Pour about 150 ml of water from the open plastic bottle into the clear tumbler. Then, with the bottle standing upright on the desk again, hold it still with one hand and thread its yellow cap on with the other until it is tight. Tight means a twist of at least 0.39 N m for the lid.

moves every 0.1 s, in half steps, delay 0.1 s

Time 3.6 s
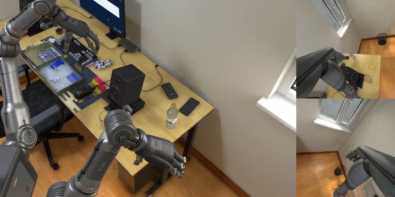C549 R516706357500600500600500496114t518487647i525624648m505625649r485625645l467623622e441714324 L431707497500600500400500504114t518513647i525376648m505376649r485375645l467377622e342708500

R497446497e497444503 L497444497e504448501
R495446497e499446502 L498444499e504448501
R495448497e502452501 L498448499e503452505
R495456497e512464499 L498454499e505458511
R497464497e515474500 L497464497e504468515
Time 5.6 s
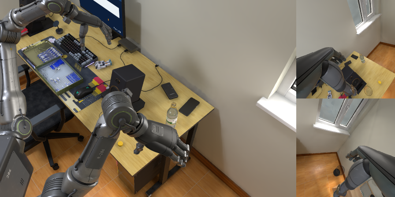C549 R516690357500600500600500496114t518487647i525624648m505625649r485625645l467623622e444699324 L450702498509599487410502457103t518503649i525383650m505381649r485381645l467381625e348692504

L589558499476442471500
L587558493472446466500
L586560490472448464500
L582560480467454463500
L575560472465458462500
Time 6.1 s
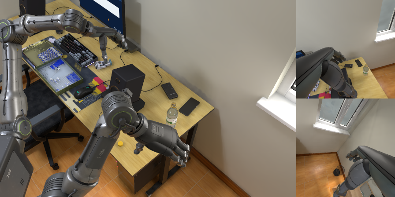C549 R516690357500600500600500496114t518487647i525624648m505625649r485625645l467623622e444699324 L471715498536591478438506422108t518507648i525381649m505381649r485381645l467381625e354694506

L567560464461464461500
L559562457456470460500
L549564450453476463500
L541564444450480466500
L531564438446484469500
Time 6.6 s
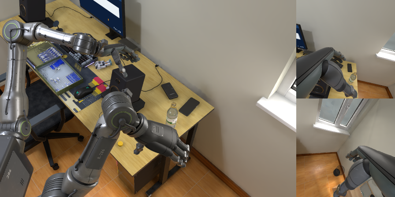C549 R516689357500600500600500496114t518487647i525624648m505625649r485625645l467623622e444699324 L488728490565568467461493408108t518507648i525381649m505381649r485381645l467381625e360697509

L523566432441488472500
L521566445439492475500
L521566472439494475500
L521554501451494478500
L517538518467496484500
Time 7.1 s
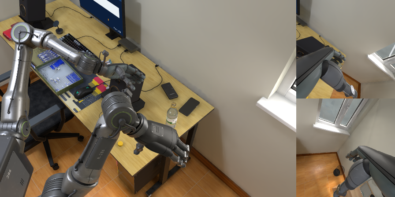C549 R516689357500600500600500496114t518487647i525624648m505625649r485625645l467623622e444699324 L496741478580535452465462414108t518507648i525381649m505381649r485381645l467381625e366705514

L515522527482496488500
L512514528491496490500e513580534
L512512528494494491500e521612542
L515516527492494492500
L516518529492496492500
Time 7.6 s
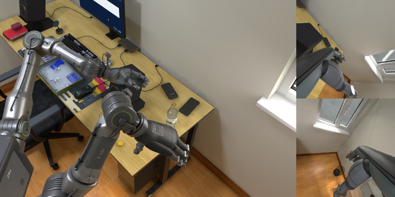C549 R516689357500600500600500496114t518487647i525624648m505625649r485625645l467623622e444699324 L501747483584519450463452421108t518507648i525381649m505381649r485381645l467381625e370726525

L521526534494494491500
L527534540495490489500
L533544545494486487500
L538538544503482489500
L540520533519480495500
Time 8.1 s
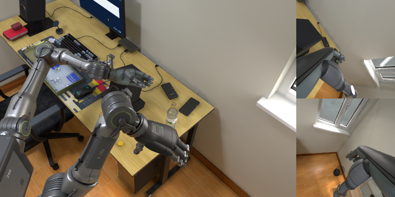C549 R516689357500600500600500496114t518487647i525624648m505625649r485625645l467623622e444699324 L507753491588510454464450421108t518507648i525381649m505381649r485381645l467381625e375749530

L540502518533478500500
L542498503535476505500
L543500491529472509500
L545504484523472510500
L546508478518470514500
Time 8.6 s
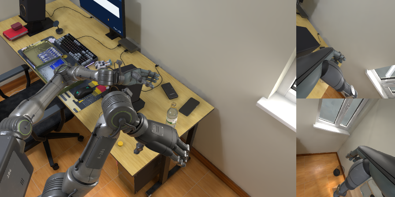C549 R516689357500600500600500496114t518487647i525624648m505625649r485625645l467623622e444699324 L517757497594518471478467408108t518507648i525381649m505381649r485381645l467381625e397780524

L546520469510470516500
L546530461505468517500
L546538455498466517500
L545552451494462518500
L544568449492458517500
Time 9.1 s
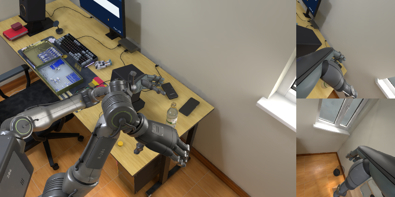C549 R516689357500600500600500496114t518487647i525624648m505625649r485625645l467623622e444699324 L527763492595531494503473404108t518507648i525381649m505381649r485381645l467381625e428800500

L541588450492454517500
L533606454493448512500
L523620463498444509500
L514630474507444504500
L504634484517446502500
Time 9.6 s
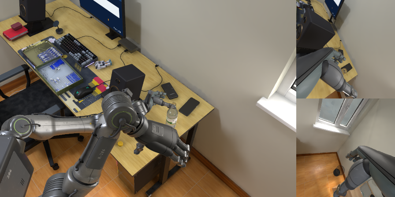C549 R516689357500600500600500496114t518487647i525624648m505625649r485625645l467623622e444699324 L535783484587542524538470413108t518507648i525381649m505381649r485381645l467381625e445815466

L494636493529452499500
L487636497538460496500
L483634498544468495500
L481624497546478494500
L484604496540490496500
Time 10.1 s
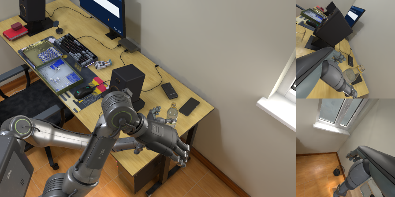C549 R516689357500600500600500496114t518487647i525624648m505625649r485625645l467623622e444699324 L534813484573532560566486426108t518507648i525381649m505381649r485381645l467381625e440833444

L486576493531496498500
L493540496
L495514497
hold
L498498499500502500500
